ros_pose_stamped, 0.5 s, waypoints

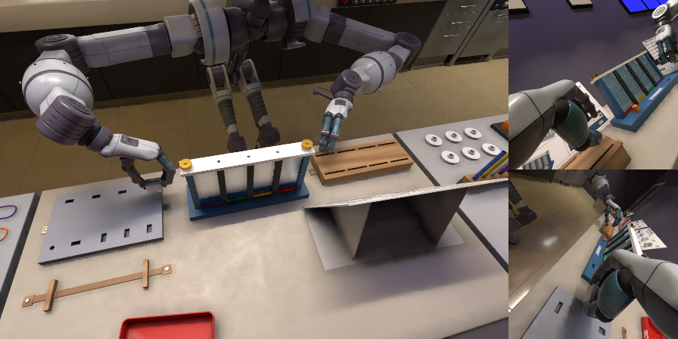R 622 -535 76, 19 -3 -98, 18 98 1, 38, tips 21 29 153, 30 87 154, 6 88 154. L 700 -2 76, 51 -46 -73, -55 49 -68, 31, tips 21 -32 153, 30 -83 155, 6 -84 155. Camera 1136 -459 669, -57 27 -78, 41 91 2
right_pose: {position: {x: 0.6219, y: -0.5352, z: 0.0759}, orientation: {x: 0.089, y: 0.992, z: -0.004, w: 0.095}}
right_gripper: {position: 0.0381}
right_thumb: {thumb_x: 0.0213, thumb_y: 0.0293, thumb_z: 0.1528}
right_index: {index_x: 0.0296, index_y: 0.0873, index_z: 0.1543}
right_middle: {middle_x: 0.0057, middle_y: 0.0884, middle_z: 0.1537}
left_pose: {position: {x: 0.6996, y: -0.0020, z: 0.0760}, orientation: {x: -0.381, y: 0.849, z: -0.335, w: 0.149}}
left_gripper: {position: 0.0310}
left_thumb: {thumb_x: 0.0212, thumb_y: -0.0321, thumb_z: 0.1531}
left_index: {index_x: 0.0301, index_y: -0.0833, index_z: 0.1545}
left_middle: {middle_x: 0.0059, middle_y: -0.0837, middle_z: 0.1547}

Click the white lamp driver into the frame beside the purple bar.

right_pose: {position: {x: 0.6332, y: -0.4374, z: 0.0722}, orientation: {x: 0.088, y: 0.992, z: 0.001, w: 0.094}}
right_gripper: {position: 0.0232}
right_thumb: {thumb_x: 0.0244, thumb_y: 0.0561, thumb_z: 0.1456}
right_index: {index_x: 0.0292, index_y: 0.0685, index_z: 0.1493}
right_middle: {middle_x: 0.0060, middle_y: 0.0809, middle_z: 0.1516}
left_pose: {position: {x: 0.6998, y: -0.0018, z: 0.0758}, orientation: {x: -0.381, y: 0.849, z: -0.335, w: 0.149}}
left_thumb: {thumb_x: 0.0214, thumb_y: -0.0319, thumb_z: 0.1532}
left_middle: {middle_x: 0.0059, middle_y: -0.0835, middle_z: 0.1547}
